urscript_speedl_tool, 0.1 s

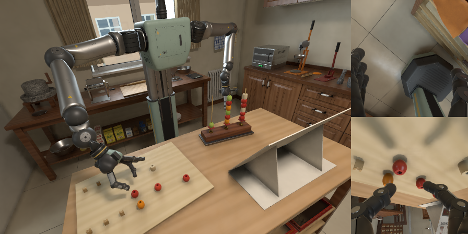R -228 511 421, 53 84 -14, 26 0 97, 41, tips 0 -30 145, 23 103 129, 0 29 147, -23 99 132. L 377 621 1215, 11 99 -13, -45 -7 -89, 126, tips 0 76 145, 23 -74 147, 0 -74 147, -23 -74 147. Base. Camera 1431, -5 50 87, 100 9 0

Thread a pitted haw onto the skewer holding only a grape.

speedl(in_tool([0.025, -0.049, -0.016, 0.00, 0.00, 0.00]), a=5) # right
rq_move(171) # right
set_thumb([0.000, 0.000, 0.000]) # right
set_index([0.000, 0.000, 0.000]) # right
set_middle([0.000, 0.000, 0.000]) # right
set_ring([0.000, 0.000, 0.000]) # right
speedl(in_tool([0.000, 0.000, 0.000, 0.00, 0.00, 0.00]), a=5) # left
rq_move(0) # left
set_thumb([0.000, 0.000, 0.000]) # left
set_index([0.000, 0.000, 0.000]) # left
set_middle([0.000, 0.000, 0.000]) # left
set_ring([0.000, 0.000, 0.000]) # left
set_base([0.000, 0.000, 0.00])
